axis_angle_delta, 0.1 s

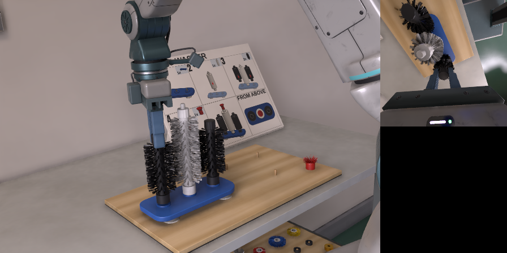R 511 164 173, 0 0 -100, -99 14 0, 23. Camera -234 418 434, 88 -38 -29, -42 -91 -7

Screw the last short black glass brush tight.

position: -0.1 -0.1 0.2; rotation: -0.09 -0.02 -1.00 0.9; gripper: 1.7
